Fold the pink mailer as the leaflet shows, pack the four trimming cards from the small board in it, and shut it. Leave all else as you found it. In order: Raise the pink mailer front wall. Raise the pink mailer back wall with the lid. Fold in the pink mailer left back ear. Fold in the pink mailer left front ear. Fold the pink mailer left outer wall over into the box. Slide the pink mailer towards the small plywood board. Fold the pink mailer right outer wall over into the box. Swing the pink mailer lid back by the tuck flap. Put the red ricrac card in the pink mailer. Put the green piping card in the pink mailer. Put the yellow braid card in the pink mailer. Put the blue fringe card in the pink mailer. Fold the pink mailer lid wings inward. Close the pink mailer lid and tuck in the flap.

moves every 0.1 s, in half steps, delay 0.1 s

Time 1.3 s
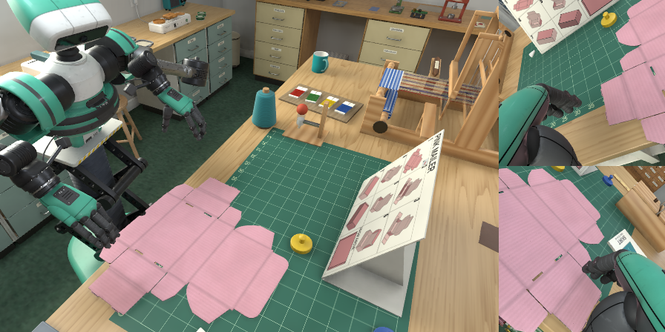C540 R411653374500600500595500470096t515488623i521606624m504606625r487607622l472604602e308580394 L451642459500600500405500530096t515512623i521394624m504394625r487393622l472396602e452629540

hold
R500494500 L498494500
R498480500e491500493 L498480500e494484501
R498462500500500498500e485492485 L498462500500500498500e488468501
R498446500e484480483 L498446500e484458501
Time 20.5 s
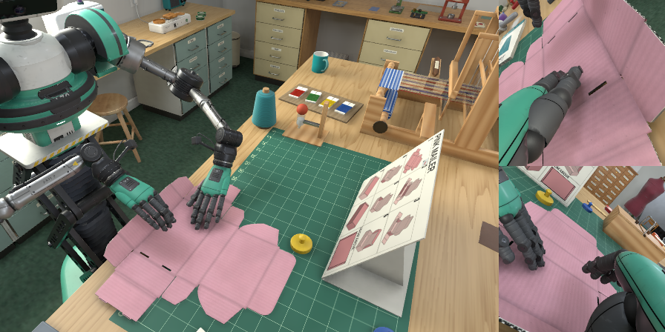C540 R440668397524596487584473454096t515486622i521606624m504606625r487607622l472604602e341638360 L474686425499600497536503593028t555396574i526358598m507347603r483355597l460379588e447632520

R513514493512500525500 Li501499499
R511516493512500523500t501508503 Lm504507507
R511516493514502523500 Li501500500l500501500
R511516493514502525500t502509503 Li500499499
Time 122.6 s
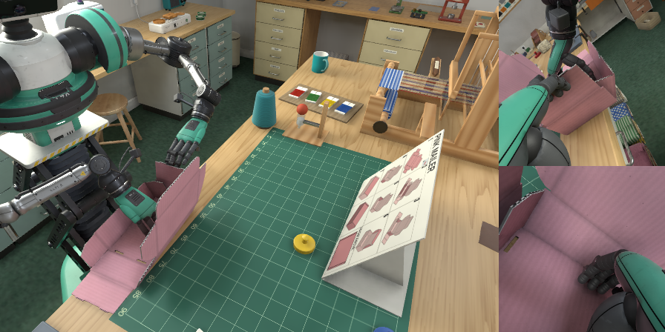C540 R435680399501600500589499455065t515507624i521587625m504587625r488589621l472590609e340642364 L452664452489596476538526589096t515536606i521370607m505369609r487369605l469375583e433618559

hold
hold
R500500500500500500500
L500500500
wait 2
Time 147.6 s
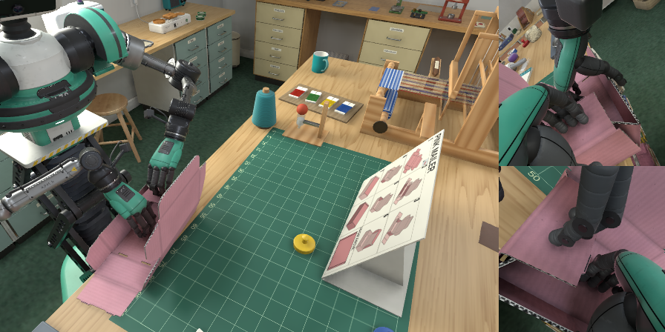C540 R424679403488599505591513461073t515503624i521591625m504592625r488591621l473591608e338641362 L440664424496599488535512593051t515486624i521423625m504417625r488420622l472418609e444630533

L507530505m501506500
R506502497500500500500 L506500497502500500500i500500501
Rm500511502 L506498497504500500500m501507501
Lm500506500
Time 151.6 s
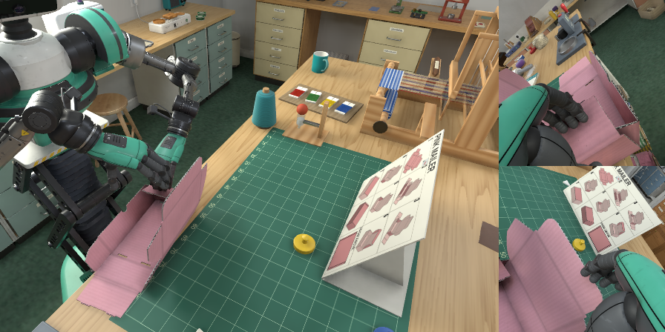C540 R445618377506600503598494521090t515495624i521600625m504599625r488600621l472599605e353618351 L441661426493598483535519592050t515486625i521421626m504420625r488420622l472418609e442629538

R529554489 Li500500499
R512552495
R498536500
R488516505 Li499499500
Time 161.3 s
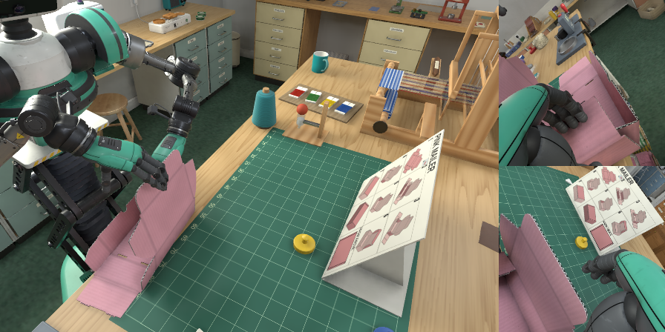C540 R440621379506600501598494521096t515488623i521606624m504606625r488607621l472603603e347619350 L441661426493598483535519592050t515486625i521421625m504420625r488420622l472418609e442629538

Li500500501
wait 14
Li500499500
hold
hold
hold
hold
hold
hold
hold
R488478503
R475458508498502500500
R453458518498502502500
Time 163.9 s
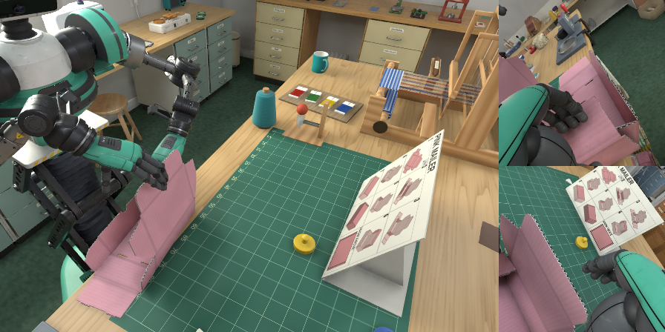C540 R440620379506600501598494521096t515488623i521606624m504606625r488607621l472603603e347619350 L441661426493598483535519592051t515486625i521420625m504420625r488420622l472418609e442629538

R436480526499504506500
R430506529499506510500
R436524528499508512500 Li500501500
R446544527497510514500
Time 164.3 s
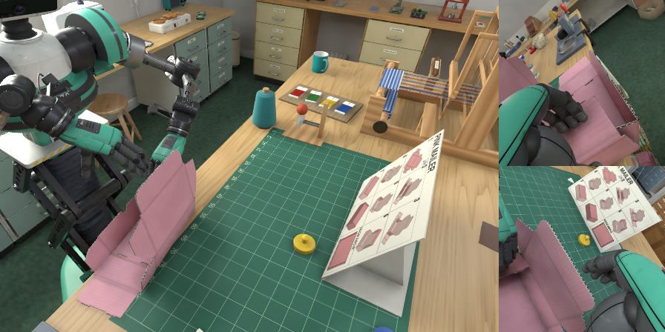C540 R429615384503600500598497518096t515488623i521606624m504606625r488607621l472603603e343617348 L441661426493598483535519592051t515486625i521420625m504420625r488420622l472418609e442629538

R458556524497514516500
R474568520498518518500
R489572515500520518500
R497578512500522518500
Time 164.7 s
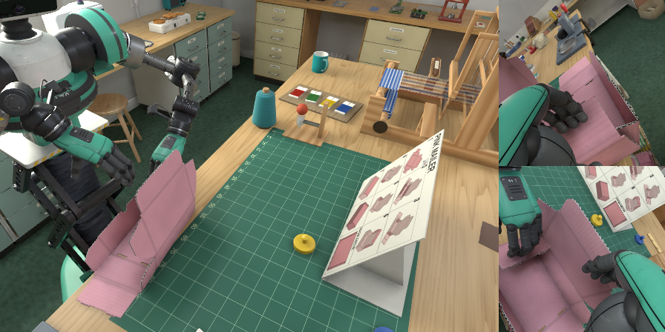C540 R419625388493600499599507509096t515488623i521606624m504606625r488607621l472603603e338619348 L441661426493598483535519592050t515486625i521421625m504420625r488420622l472418609e442629538

R499578510499522516500
R501580510499522516500
R501578510501522514500
R503578508501524514500
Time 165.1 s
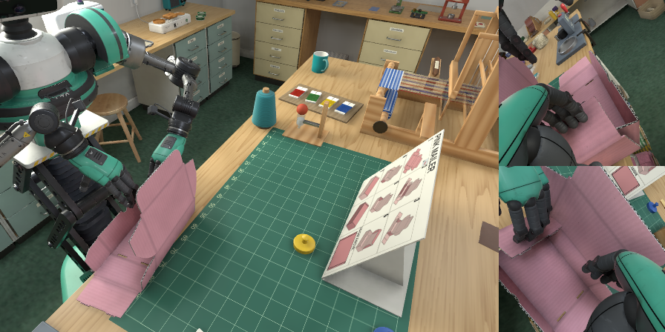C540 R419641391481598501598519494096t515488623i521606624m504606625r488607621l472603603e339624350 L441661426493598483535519592050t515486625i521421625m504420625r488420622l472418609e442629538

R505578506503524512500
R505578506503522510500
R503578506501520508500
R503578508501516506500
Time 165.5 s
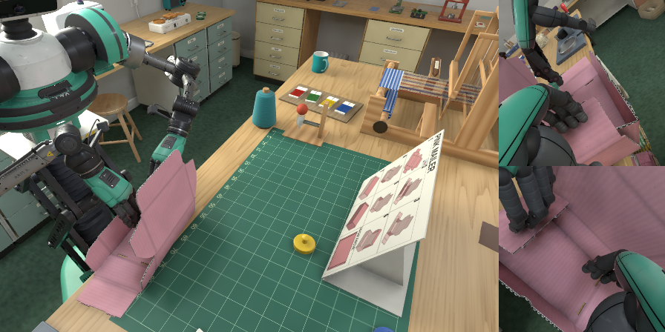C540 R419657392473596507593528478096t515488623i521606624m504606625r488607621l472603603e339630354 L441661426493598483535519592050t515486625i521421625m504420625r488420622l472418609e442629538

R505576508500514502500 Li500499500
R508562503
R512544499
R510528497
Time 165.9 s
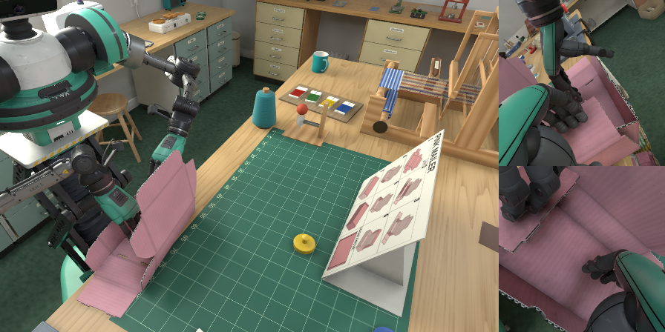C540 R420672394471595510590531470096t515488623i521606624m504606625r488607621l472603603e338635357 L441661426493598483535519592050t515486625i521421625m504420625r488420622l472418609e442629538

R506522499500500500500
R502516500
R500516500
hold
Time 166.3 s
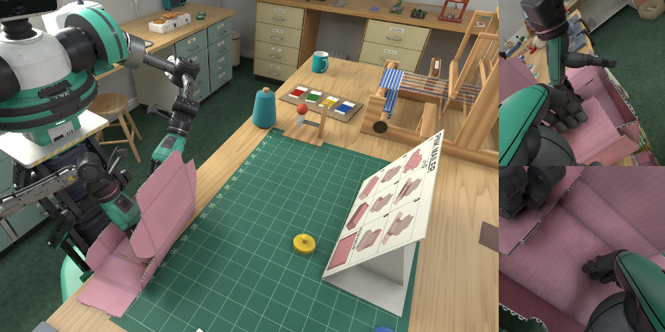C540 R422676393471595509590530469096t515488623i521606624m504604625r488607621l472603603e338636358 L441661426493598483535518592051t515486625i521421625m504420625r488420622l472418609e442629538

R496514500m501504501
Rm501505501
Rm501506501
Rm501507501
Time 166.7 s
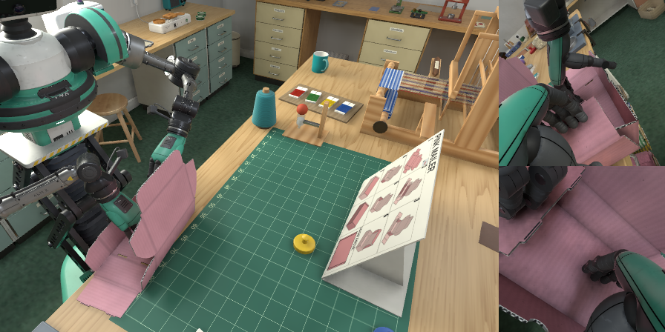C540 R422676393473596509591528469096t515487623i521606624m504603625r488607621l472603603e337636358 L440661427493598483535519592051t515486625i521421625m504420625r488420622l472418609e442629538

hold
Rt501501500m501508500
Rm501509500
hold
Rm501510500
Rt499499500m501511499
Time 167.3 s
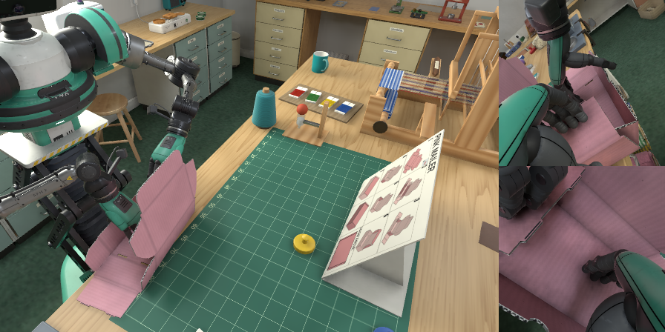C540 R422676393474596508591528469096t516488623i521606624m504603626r488607621l472603603e337636358 L440661427493598483535518592051t515486625i521421625m504420625r488420622l472418609e442629538

hold
Rm501512499
hold
Rm502513498
hold
Rm502514498
hold
hold
Rm501515497
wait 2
Rm501516497
hold
Li501500500
Rm501516497 Li501500500
Rm501517497 Li500501500
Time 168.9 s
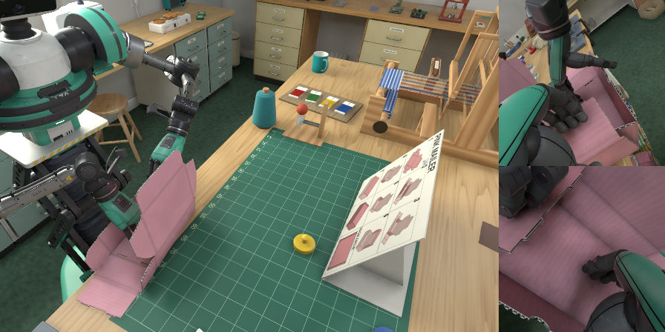C540 R421676393474596508591528469096t515487623i521606624m504605625r488607621l472603603e337636358 L440661427494598483535518592050t515486625i521421625m504420625r488420622l472418609e442629538

Li499500500
hold
Rm501518496
hold
hold
Li500499500
hold
Rm502518496
hold
Rm502519496
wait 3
Li501499501
hold
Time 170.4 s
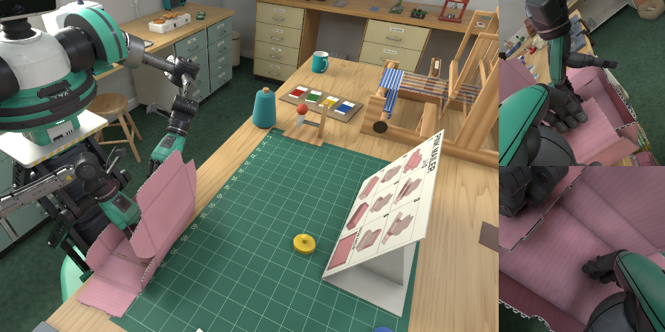C540 R421676394474596508591528469096t515487623i521606624m504606625r488607621l472603603e337636358 L440661427494598483535518592050t515486625i521421625m504420625r488420622l472418609e442629538

Rm501520495
Li500499500
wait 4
Rm501517496 Li500499499
hold
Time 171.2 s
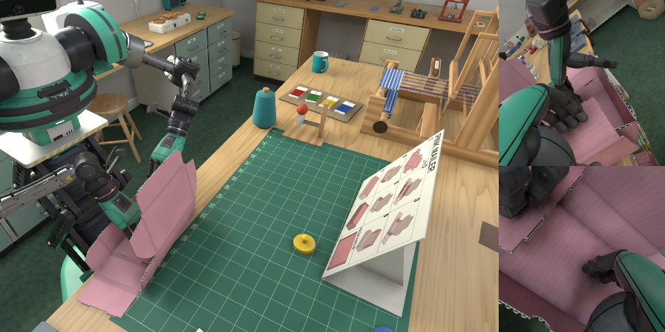C540 R421676394474596508591528469096t515487623i521606624m504608625r488607621l472603603e337636358 L440661427494598483535519592051t515486625i521421626m504420625r488420622l472418609e442629538

Rm501516497
hold
Rm501515497
hold
Li499500501
Rm500514497
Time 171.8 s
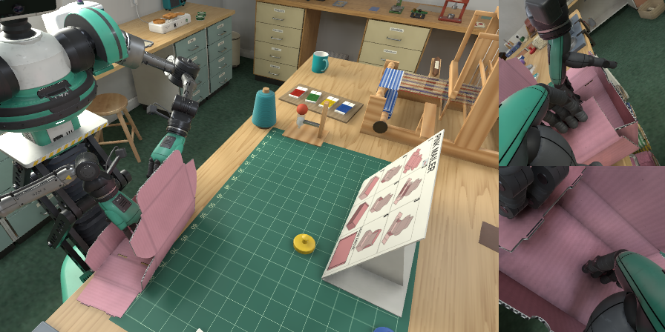C540 R421676394474596508591527469096t515487623i521606624m504608625r488607621l472603603e337636358 L440661427494598483535518592051t515486625i521420625m504420625r488420622l472418609e442629538

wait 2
Rm500513497
hold
Rm500512498
Li500500499
Li501500499
hold
Rm501512498
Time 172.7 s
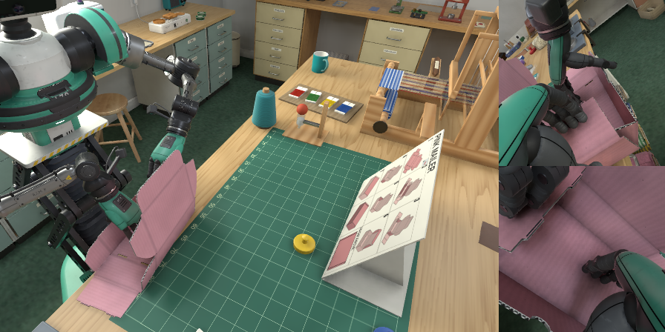C540 R422676394474596508591527469096t515487623i521606624m504608625r488607621l472603603e337636358 L440661427494598483535519592050t515486625i521421625m504420625r488420622l472418609e442629538

Rm501511498
Lm500501500
Li500500501
Rm500511498
Li499500501
Rm500510498
hold
Rm500510499
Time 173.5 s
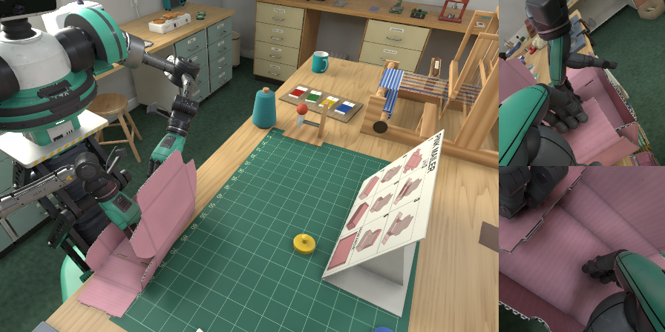C540 R422676394474596508591527469096t515487623i521606624m504608625r488607621l472603603e337636358 L440661427493598483535519592050t515486625i521421626m504421625r488420622l472418609e442629538

hold
Li500499499
Rm500509499
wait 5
Rm500509499
Li500499501
Rm500508499
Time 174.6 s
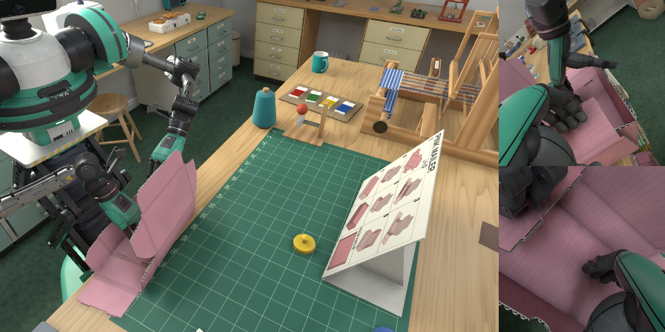C540 R422676394474596508591527469096t515487623i521606624m504607625r488607621l472603603e337636358 L440661427493598483535518592050t515486625i521421625m504421625r488420622l472418609e442629538

hold
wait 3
Rt501505501
Rt503518502
Rt504526503
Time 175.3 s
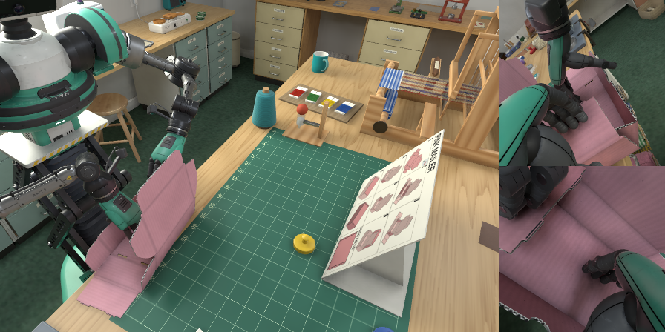C540 R422676394474596508591527469096t515488623i521606624m504607625r488607621l472603603e337636358 L440661427493598483535519592050t515486625i521420626m504421625r488420622l472418609e442629538

Rt506537499 Li501500500
Rt508544493
Rt507542488
Rt506531486 Li500500499
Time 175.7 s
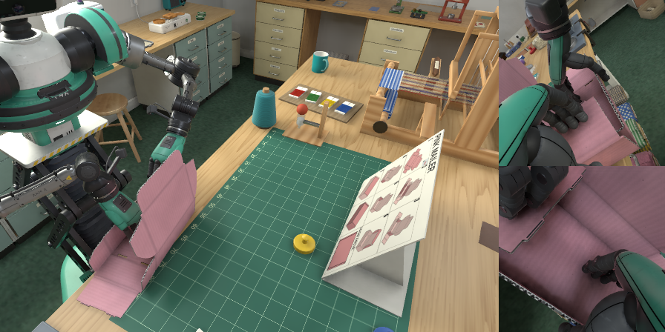C540 R422676394474596508591528469066t521525624i521606624m504608625r488607621l472603603e337636358 L440661427494598483535518592050t515486625i521421626m504421625r488420622l472418609e442629538

Rt503516493
Rt500496501m500499502
hold
Rt495472506 Li499500500
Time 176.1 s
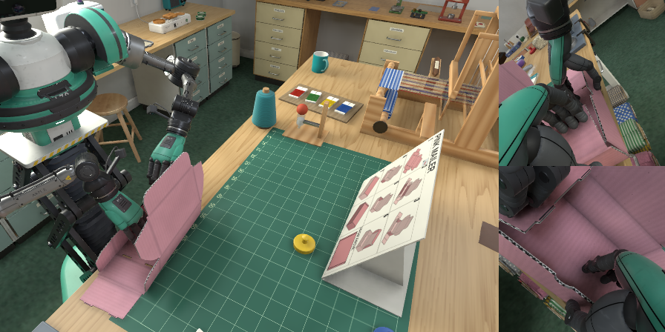C540 R422676394475596508591527469056t525541619i521606624m504619622r488607621l472603603e337636358 L440661427493598483535518592050t515486625i522421625m504421625r488420622l472418609e442629538

Rt493464504 Li499500501
Rt494469502
Rt499495501
Rt502511500
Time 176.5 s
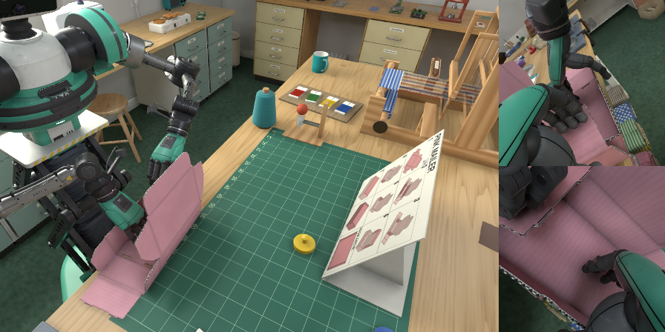C540 R422676393475596508591527469090t518506625i521606624m504617623r488607621l472603603e337636358 L440661427493598483535519592050t515486625i521421625m504421625r488420622l472418609e442629538

R496514498505500512500t503515500 Li500499500
R498512498505500516500
R500510498508502519500t501505500
R500508496508502521500t500503500
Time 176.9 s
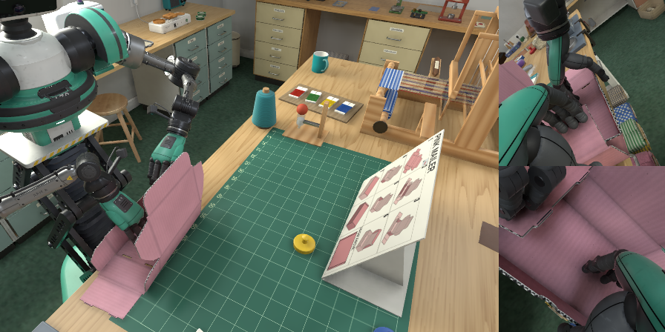C540 R422676393473596509591528469078t521518625i521606624m504617623r488607621l472603603e338636358 L440661427493598483535519592050t515486625i521421626m504421625r488420622l472418609e442629538

R500508496508500521500t500504500
R500508496508500521500t500505499e526494502
R498510498508500519500t500502500 L502502496
Rt500499500 L503502492
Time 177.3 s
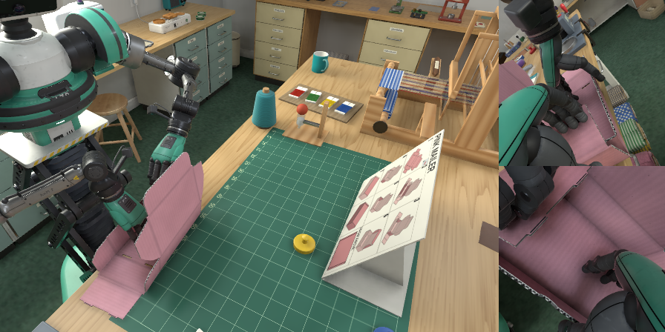C540 R423675393466593512588536470075t521521625i521606624m505617623r488607621l472603603e342635358 L440661427493598483535518592050t515486625i521421626m504421625r488420622l472418609e442629538

Rt499495501 L505504488502502500500
Rt499495501 L505504484504502500500
Rt500499500 L506506483506502497500
Rt500502499 L506506483508502497500i500500499
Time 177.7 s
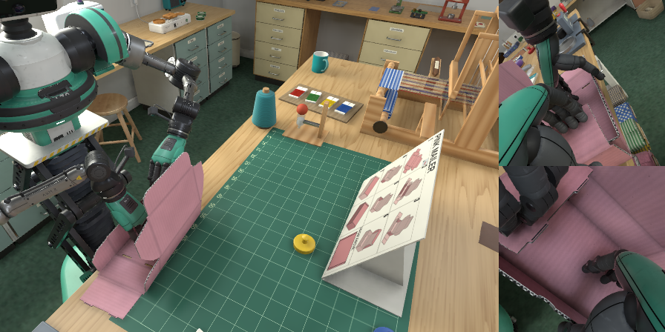C540 R423674393464592512587539470078t520518625i521606624m505617623r488607621l472603603e343635358 L441662425493598484536517592050t515486625i521420626m504421625r488420622l472418609e443630535

Rt501503499 L509508487508500497500
L507508489508500497500
Rt500503500 L505510491508500497500m500499500
L505512491508500497500i500500501
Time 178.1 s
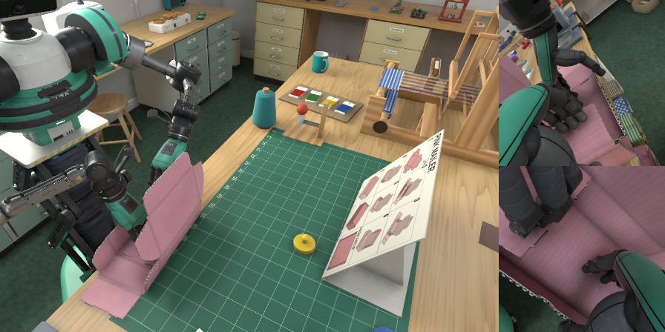C540 R423674393464592512587538470077t521519625i521606624m505617623r488607621l472603603e343635358 L442663423495599489537512592050t515486625i521421625m504422625r488420622l472418609e445631531

Rt500501501 L503514492506500497500
Rt500499501 L503512494504500498500
Rt499498501 L502508496504500498500m499499501
Rt499496501 Lm499498501
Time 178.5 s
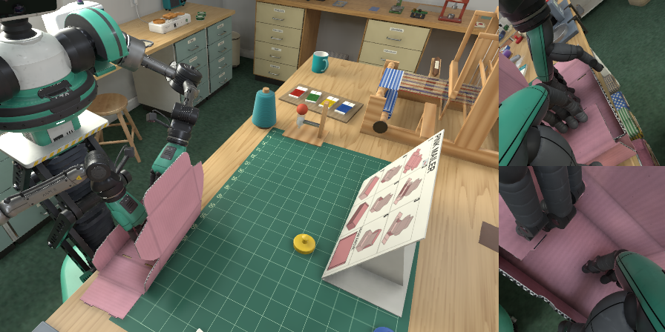C540 R423674393464592512587539470077t521519625i521606624m505617623r488607621l472603603e343635358 L443665421497600493537508592050t515486625i521421626m504421625r488420622l472418609e445631528

hold
Rt500503499
hold
L502502498
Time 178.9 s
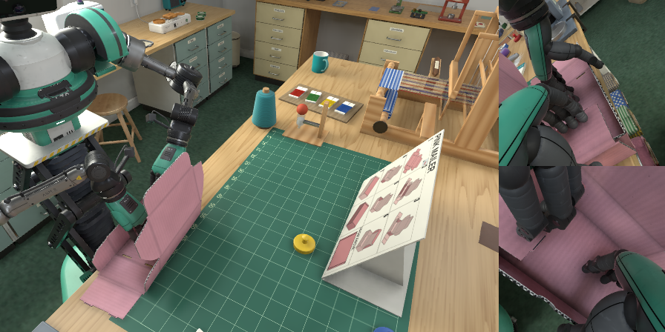C540 R423674393464592512587539470078t520518626i521606624m505617623r488607621l472603603e343635358 L443666421497600494537507593050t515486625i521421626m504420625r488420622l472418609e445631527

Rt500501499 L504506496m500499501
Rt500501499 L504508496502500500500
L506514495504500500500
Rt500499499 L506516495506500497500
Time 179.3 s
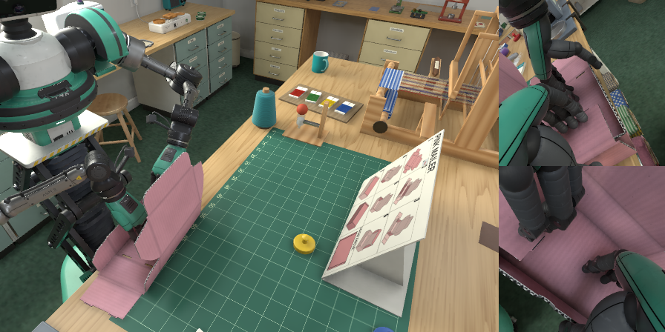C540 R423674393464592512587538470076t520520625i521606624m505617623r488607621l472603603e343635358 L443666421498600494537506593050t515486625i521421626m504420626r488420622l472418609e445631527

Rt500497500 L508520495506500497500m500499500
Rt500499500 L508520497506500497500
Rt500501501 L508520499508500497500
L508518501m500501500
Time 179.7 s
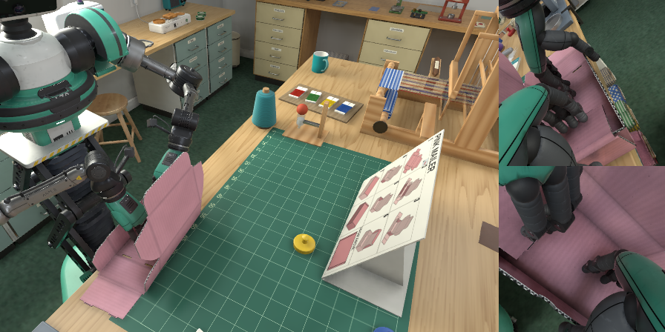C540 R423674393464592512587538470078t520519624i521606624m505617623r488607621l472603603e343635358 L444670421499600497538503593051t515486625i521421626m504419626r488420622l472418609e445632525

L508518503506500499500
L509520505506498499500
L508518503
L506514503m500502500
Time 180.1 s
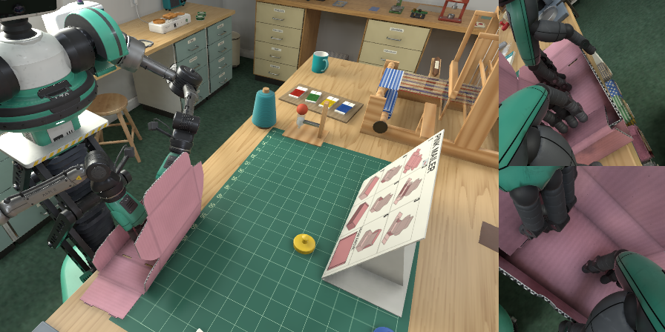C540 R423674393464592512587539470076t520520625i521606624m505617623r488607621l472603603e343635358 L445673421500600501537499593051t515486625i521420626m504419625r488420622l472418609e445632524

L504510504502500500500
Lm500503500
L504508502
hold
Li500501499m500504500
Lt500495500m500501500r500505500l500506500
L504510504i500501500m499500500
